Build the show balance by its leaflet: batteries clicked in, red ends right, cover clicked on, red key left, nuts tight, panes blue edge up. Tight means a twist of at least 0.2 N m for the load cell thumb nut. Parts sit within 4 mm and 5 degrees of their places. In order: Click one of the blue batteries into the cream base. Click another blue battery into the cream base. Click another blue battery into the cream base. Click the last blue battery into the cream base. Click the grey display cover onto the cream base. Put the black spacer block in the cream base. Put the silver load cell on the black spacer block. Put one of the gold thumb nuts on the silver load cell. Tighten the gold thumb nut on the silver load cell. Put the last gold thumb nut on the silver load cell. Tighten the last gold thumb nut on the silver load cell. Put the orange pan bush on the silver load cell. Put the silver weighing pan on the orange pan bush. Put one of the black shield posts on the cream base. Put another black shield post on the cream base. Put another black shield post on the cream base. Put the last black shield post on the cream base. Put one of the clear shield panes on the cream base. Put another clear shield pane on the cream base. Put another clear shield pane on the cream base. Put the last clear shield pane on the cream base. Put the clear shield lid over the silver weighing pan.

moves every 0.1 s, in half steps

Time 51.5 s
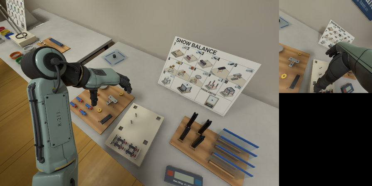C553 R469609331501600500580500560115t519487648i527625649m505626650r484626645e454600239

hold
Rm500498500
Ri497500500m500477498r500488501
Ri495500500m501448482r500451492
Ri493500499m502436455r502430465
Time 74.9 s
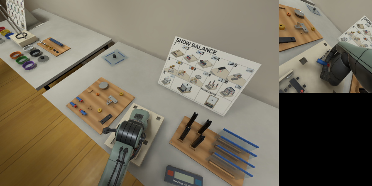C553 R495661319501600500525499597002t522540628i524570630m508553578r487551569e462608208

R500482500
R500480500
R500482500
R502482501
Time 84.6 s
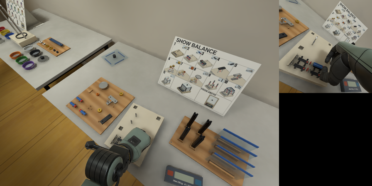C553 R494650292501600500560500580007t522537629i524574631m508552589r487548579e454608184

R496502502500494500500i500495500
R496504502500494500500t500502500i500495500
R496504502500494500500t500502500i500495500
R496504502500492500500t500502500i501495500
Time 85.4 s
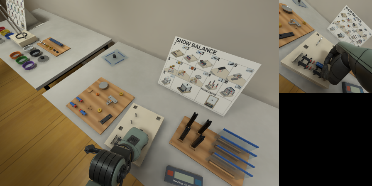C553 R492652293500600500551500586000t522545629i525563631m508552589r487548579e454607184

R499508502500498500500t500505500
R500506500t500505500
R500504500t500500499i500499499
Rt500502498i500496498m500500498r500500499
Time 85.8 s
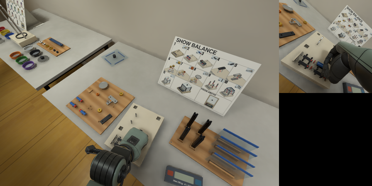C553 R491653293500600500550500587000t522547629i525563631m508552589r487548579e454607184

Rt500503497m500500496r500500496
Ri501496498
Rm500500496r500500496
R500502500m500500496r500500497
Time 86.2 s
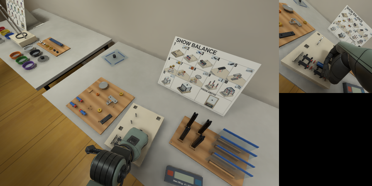C553 R491653293500600500550500587000t522547628i526562630m508552584r487548575e454607184

Rt501503499m500500496r500500497
R500504500m500500496r500501497
R500504500m500500496r500501497
R500504500m500501497
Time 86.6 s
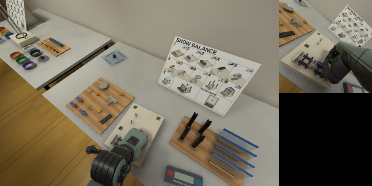C553 R491654293500600500550500587000t522547628i526562630m508552579r487549571e454607184

R500504500m500501498r500501498
R500504500
R500504500r500501499
R500504500
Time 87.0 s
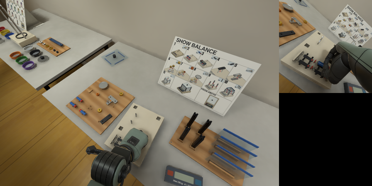C553 R491655293500600500550500586000t522547628i526562630m508553578r487551569e454607184

R500506500
R501506498
R500506500
R500508500
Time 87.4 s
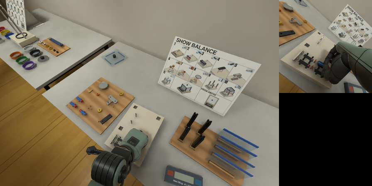C553 R492655293500600500550500586000t522547628i526562630m508553578r487551569e454607183

R500510500
hold
R498508499
R498510499
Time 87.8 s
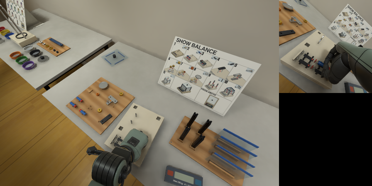C553 R492656293500600500550500586000t522547628i526562630m508553578r487551569e454607183

R498510499
R498510499
R498512499
R498512499
R498514499
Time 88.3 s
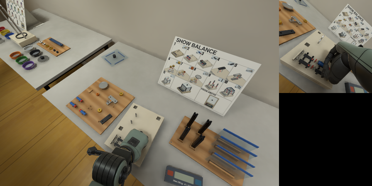C553 R492657293500600501550500586000t522547628i526561629m508553578r487551569e454607183

R498516499
R500500500
hold
hold
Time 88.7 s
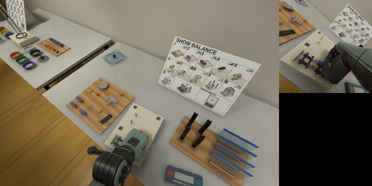C553 R492656293500600500550500586000t522547628i526561630m508553578r487551569e454607183

R498502499
hold
hold
R497492501t500503499i500499499m500500501
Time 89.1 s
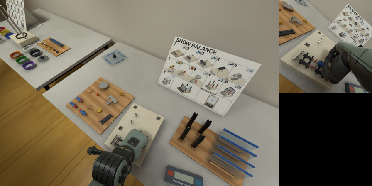C553 R492656293500600500550500586000t522547628i526561630m508553578r487551569e454607183

R493480503t500497500i499505500m500499504r500499504
R488468507t500490502i498513500m500499509r500497508
R482462513t500488501i498514501m500499509r500498510
R472466525i498511501
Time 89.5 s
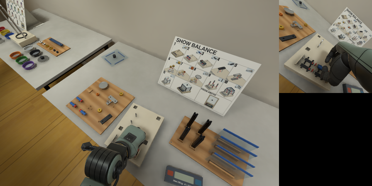C553 R489650294500600500550500586004t522539629i524573630m508552586r487548577e455608185

R460476536500502500500t500496499m500500503
R450488544m500501502
R444498550500502500500
R442502550500502500500
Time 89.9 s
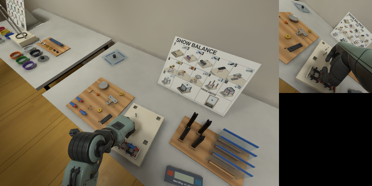C553 R477647305501600500552500585011t522535628i523578631m508553590r487548580e458608192

R442502550500502500500
R443500552500502500500
R442500550
R442500550501502503500
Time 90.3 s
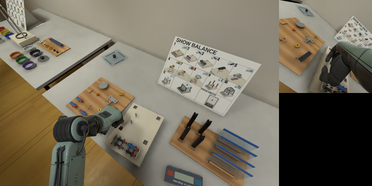C553 R466647315501600500553500585011t522535628i523578631m508553590r487548580e458608203

R442500550502504501500
R442500550
R442500550500502500500
R443500552
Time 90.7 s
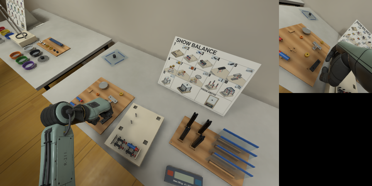C553 R451647328501600500555499583011t522535628i523578631m508553590r487548580e455607216

R443500552499502502500
R442500550502502501500
R440500549502502501500
R443500549500502500500
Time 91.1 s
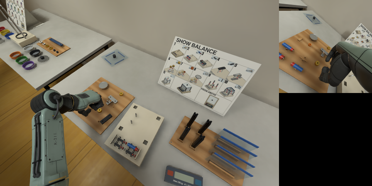C553 R438648339501600499557500582011t522535628i523578631m508553590r487548580e449603229

R442500550500502500500
R442500550502502501500
R442500550502502501500
R444506550502504501500
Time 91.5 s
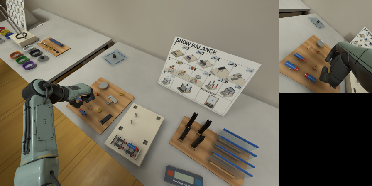C553 R425648350501600500559500581011t522535628i523578631m508553590r487548580e442597242

R446512546
R452526541
R457540534
R467544526
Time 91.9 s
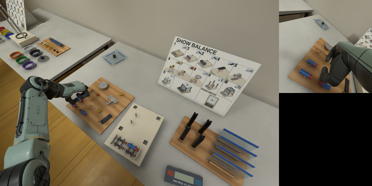C553 R415655359501600500559500580011t522535628i523578631m508553590r487548580e434589253

R474540522
R482532517
R488522511
R495510504
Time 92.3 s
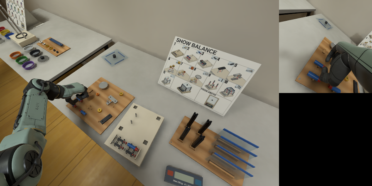C553 R411662362501600500559500581011t522535628i523578631m508553590r487548580e430583259

R500502500500500500500
hold
hold
R500502500
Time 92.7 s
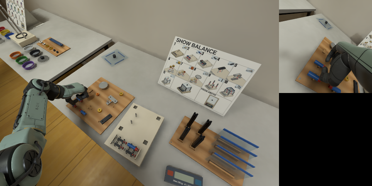C553 R411662362501600500559500581011t522535628i523578631m508553590r487548580e430582260

R500506500
R501508498
R501510498
R500510500
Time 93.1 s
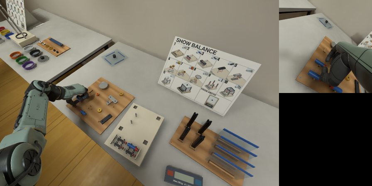C553 R411663362501600500559500580011t522535628i523578631m508553590r487548580e430582260

R500510500
R501510498
R501508498
R500506500
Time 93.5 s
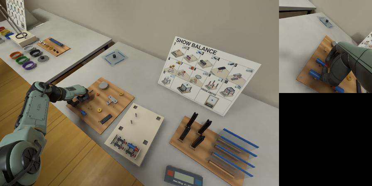C553 R411666362501600500559500580011t522535628i523578631m508553590r487548580e430581261

R500506500
R500506500
R500500500
hold
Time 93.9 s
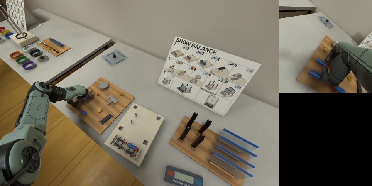C553 R411666362501600500559500580011t522535628i523578631m508553590r487548580e430581261

hold
hold
R501500498
hold
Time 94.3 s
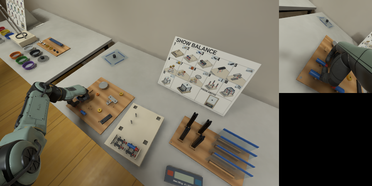C553 R411666362501600500559500581011t522535628i523578631m508553590r487548580e430581261

Rt500500501
hold
R500494500
R501490498
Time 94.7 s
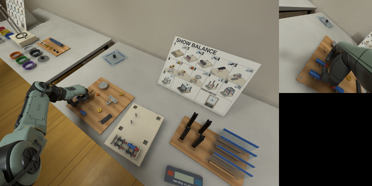C553 R411665362501600500559500580011t522535629i523578631m508553590r487548580e430581261

R501484498
R498482496t500500499
R490484489
R486492481
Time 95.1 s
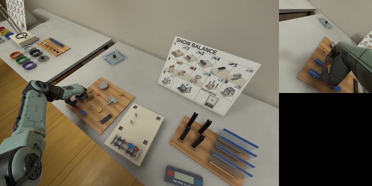C553 R410662360501600500559500581011t522535628i523578631m508553590r487548580e430583258

R483498478
R481500474
R481502474
R483504478
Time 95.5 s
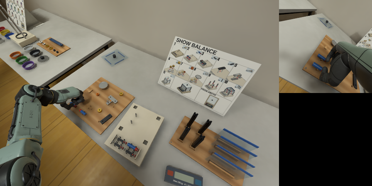C553 R406662355501600500559499580011t522535628i523578631m508553590r487548580e430587254

R488508485
R494514491
R497514498
R500510500
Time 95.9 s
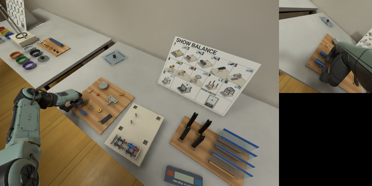C553 R404665353501600500559500581011t522535628i523578631m508553590r487548580e429587253

hold
hold
R500500500
R500502500
R500504500
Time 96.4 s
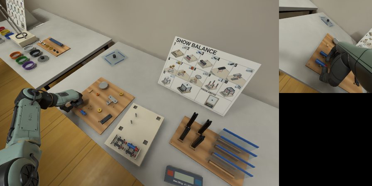C553 R405665353501600500559500580011t522535628i523578631m508553590r487548580e429587253

R500506500
R498508499
R500500500
R500498500
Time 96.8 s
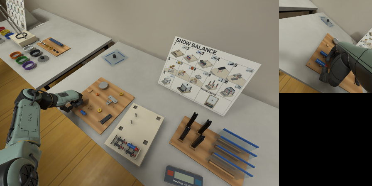C553 R404665353501600500559499580011t522535628i523578631m508553590r487548580e429587253

hold
hold
hold
hold
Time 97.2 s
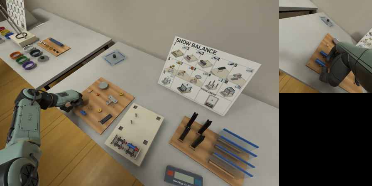C553 R404665353501600500559500580011t522535628i523578631m508553590r487548580e429587253

R500496500t500499500i500501499
R501490498
R501484498
R500480500
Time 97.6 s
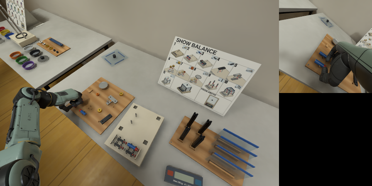C553 R404663353501600500559500581012t522534628i523579630m508553590r487548580e429587252

R500476500
R500474500500498500500
R497478501500488500500
R497484501500478500500
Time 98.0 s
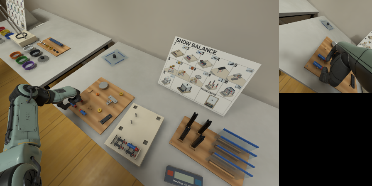C553 R404658353501600500554500584012t522534628i523579630m508553590r487548580e430589250

R499490502500472500500
R498492503500470500500
R497494501500468500500
R497496501500468500500
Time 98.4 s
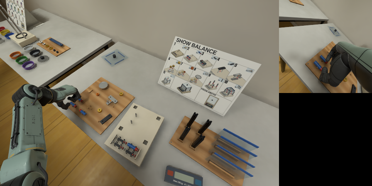C553 R404656354501600500536500593013t522534628i523579630m508553590r487548580e434592247

R499494502502470501500
R499494502502470501500
R499494502499468502500
R499494502499468502500
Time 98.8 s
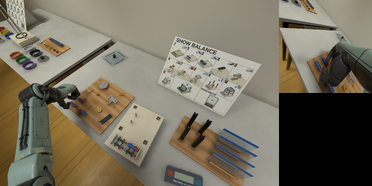C553 R403655354501600500509500600013t522534628i523579630m508553590r487548580e438595245

R497494501500468500500
R499494502500470500500
R498492503501470503500
R497494501499468502500
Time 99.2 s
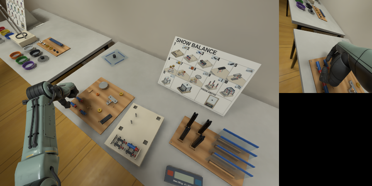C553 R403653355501600501485500599013t522534628i523579630m508553590r487548580e441595244

R497496501500468500500
R498494503500470500500
R499494502499470502500
R497494501499468502500
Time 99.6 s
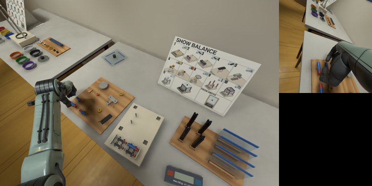C553 R402652355501600501461500592013t522534628i523579630m508553590r487548580e443595246

R497494501500468500500
R499494502500470500500
R499494502499470502500
R498492503499468502500
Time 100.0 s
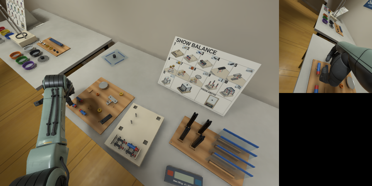C553 R402651355501600501443500582013t522534628i523579630m508553590r487548580e444593250

R496494502499468502500
R497494501500470500500
R500494500500474500500
R500496500499478502500
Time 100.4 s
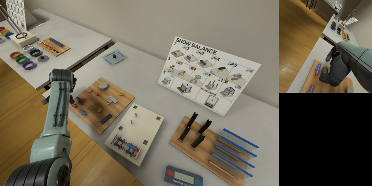C553 R401650356501600501424500565013t522534628i523579630m508553590r487548580e445590255

R499496502499484502500
R499498502500488500500
hold
hold
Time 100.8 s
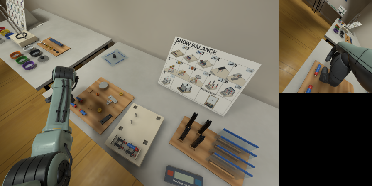C553 R401650356500600501419500559013t522534628i523579630m508553590r487548580e446588258

hold
Rt500499502i499501503
Rt501493509i498510512
Rt501476519i497527519
Rt499464518i497537515
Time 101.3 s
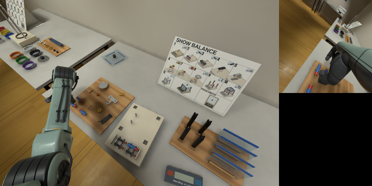C553 R401649356500600501420500559038t523519644i520599648m508553590r487548580e446588258

Rt498465509i499532505
Rt498477501i500515499
Rt498490498i500507498
Rt498495499i500503499
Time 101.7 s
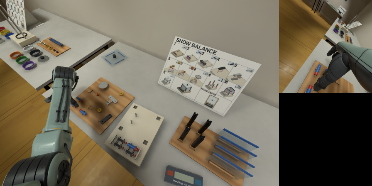C553 R401649356500600501420500559080t520489648i519624649m508553590r487548580e446588258

hold
Rt500505501i500493502
R500502500t500510501i500489502
R500504500t500513501i500487501
